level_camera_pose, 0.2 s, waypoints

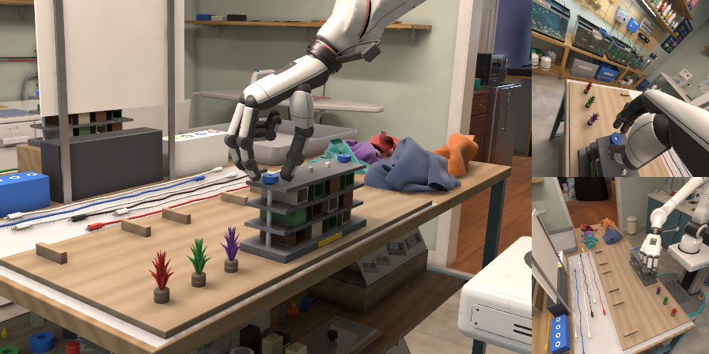R 14 219 996, -5 100 -1, -98 -5 -20, 34, tips 22 38 177, 34 94 178, 9 94 177, -14 57 94, -30 55 85. Base. Camera 1233, 1 23 97, 100 -3 0
R503555499495600499402495480034t500500500i500500500m500500500r500500500l500500500 B500500500

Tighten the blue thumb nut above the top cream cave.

R504555499495600498408495462034t501500500i500499499 B500501500
